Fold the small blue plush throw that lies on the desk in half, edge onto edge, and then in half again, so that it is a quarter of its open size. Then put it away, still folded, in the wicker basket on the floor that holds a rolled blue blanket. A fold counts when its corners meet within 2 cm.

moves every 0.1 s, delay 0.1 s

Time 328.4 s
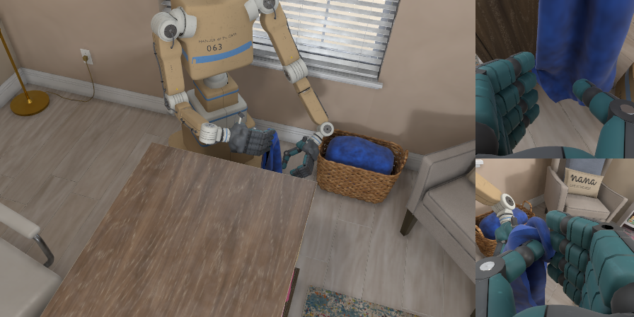C547 R535848599596526512518476405001t500472678i543499682m514499682r486499682l457499682e429847660 L568923621434547441433500574051t500540680i543463684m514463684r486463684l457463684e571835707

R498470495504503499500 L506474492498496501500
R498465494504504499500 L507470491498495501500
R498459494504504498500 L508466489497494502500
R498455493505504498500 L509464488497494502500
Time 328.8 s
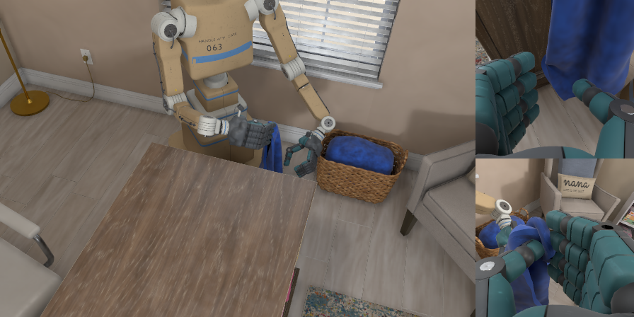C547 R534834596597524508513482402001t500473678i543499682m514499682r486499682l457499682e428846656 L572911617438544435428501569051t500540680i543463684m514463684r486463684l457463684e570839718

R498452492506505498500 L510461486497494502500
R498450491506505498500 L511459485497494502500
R498450492506505498500 L511459486497494503500
R498449492506505498500 L510460486496493503500
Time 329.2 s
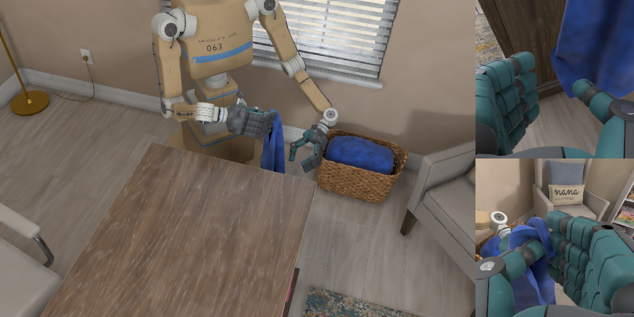C547 R534813592598522503505491401001t500473678i543499682m514499682r486499682l457499682e427842645 L577894610443540428422500562051t500540680i543463684m514463684r486463684l457463684e571840723

R497450492506505498500t500517494 L510460486496493502500
R497449491506505498500 L511459486497494502500
R498450491506506498500 L511460485497494502500
R498450492507506497500 L510460485496494502500
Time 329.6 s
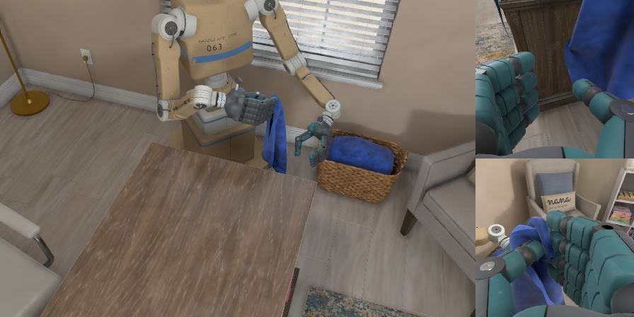C547 R533791588598520498498500400001t500473678i543499682m514499682r486499682l457499682e426835631 L582877604449535421416500554051t500540680i543463684m514463684r486463684l457463684e574839726

R498450492507505497500 L508460485496494502500
R498450491508505497500 L507460485496494502500
R498450490509505497500 L506460484496495502500
R499450489509504497500 L504461484496496502500
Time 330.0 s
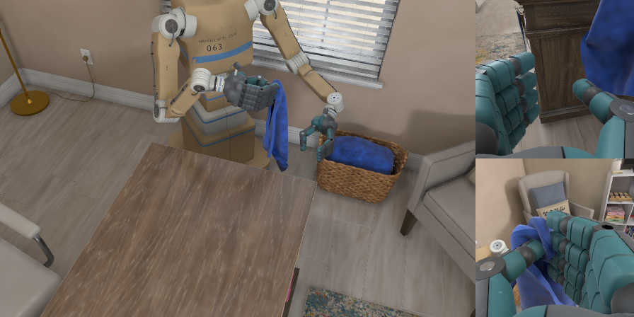C547 R533770584598517493490513401000t500473678i543499682m514499682r486499682l457499682e425823616 L586860597455530416412500547051t500540680i543463684m514463684r486463684l457463684e576837726

R500450489510504497500 L502461483495496502500
R500450489511504497500 L501462483495496502500
R500450489511504497500 L500461483495496502500
R499450489511504496500 L500461483495496502500
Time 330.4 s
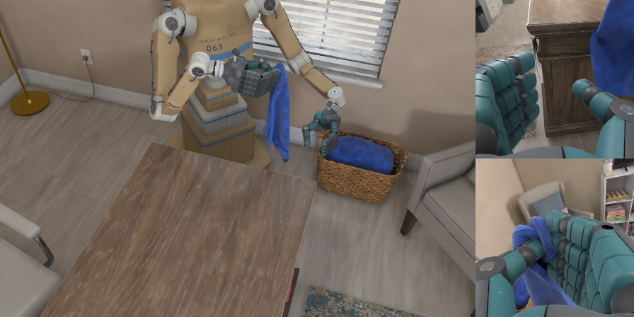C547 R533749578598515490486529405000t500473678i543499682m514499682r486499682l457499682e426806603 L587844589459523412409500542051t500540680i543463684m514463684r486463684l457463684e578835722

R499450489511504496500 L500462483495497502500
R500450489511505497500 L500462483495497501500
R500451489511505497500 L500462483495496501500
R500451489511504496500 L499461483495496502500
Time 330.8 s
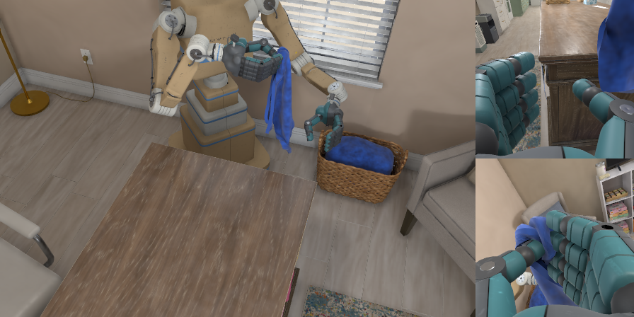C547 R534728573598513487482546413000t500473678i543499682m514499682r486499682l457499682e429789594 L587828581463516408407501537051t500540680i543463684m514463684r486463684l457463684e580833717

R500451488512504496500 L499462483495497502500
R500454485514505496500 L499462482495497502500
R501459481515505496500 L498464482495497502500
R501468477516505495500 L497468482496497501500
